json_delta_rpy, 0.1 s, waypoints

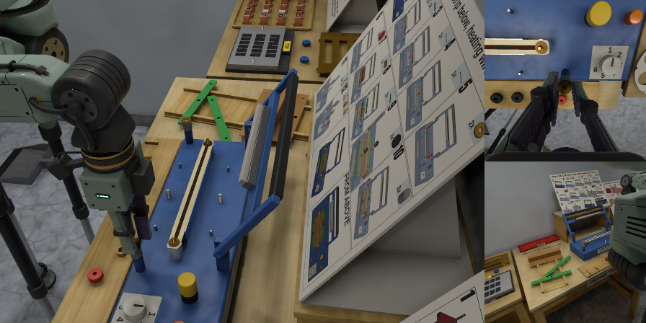R 550 -385 135, 0 0 -100, -1 -100 0, 18. Base. Camera 793 -822 660, -13 76 -64, 99 14 -4

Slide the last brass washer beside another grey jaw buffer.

{"arm": {"position": {"x": -0.1, "y": 0.0, "z": -3.7}, "rotation": {"roll": 0.0, "pitch": -0.3, "yaw": 0.4}, "grip": 0.12}, "base": {"forward": 0.4, "left": 0.6, "turn_left": 0.0}}
